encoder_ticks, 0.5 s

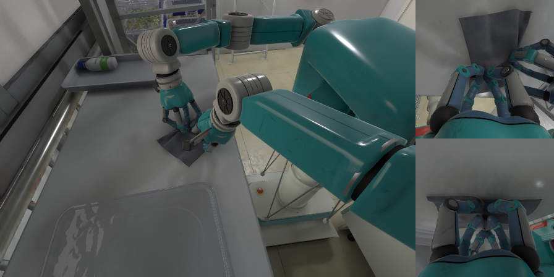R joints 102 13 -62 39 103 -98 -123, 544 29 933, -18 24 -95, -97 11 21, 25, tips 0 -21 119, 16 0 117, 0 17 118, -16 0 118. L joints 115 59 -95 108 -74 51 62, 496 88 944, 26 -38 -89, 95 -9 31, 1, tips 0 7 120, 9 0 121, 0 -8 121, -4 0 119. Torso joints 312. Camera 523 410 1328, -6 -64 -77, -99 12 -2
3214,2200,1347,2489,3215,937,646,25,0,-21,119,16,0,117,0,17,118,-16,0,118,3351,2714,971,3272,1208,2630,2748,1,0,7,120,9,0,121,0,-8,121,-4,0,119,312

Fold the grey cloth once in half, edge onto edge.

3206,2199,1347,2485,3212,940,638,40,0,-28,123,27,0,123,0,27,123,-27,0,123,3350,2713,971,3270,1208,2630,2747,0,0,-1,115,-8,0,110,0,9,109,10,0,110,312
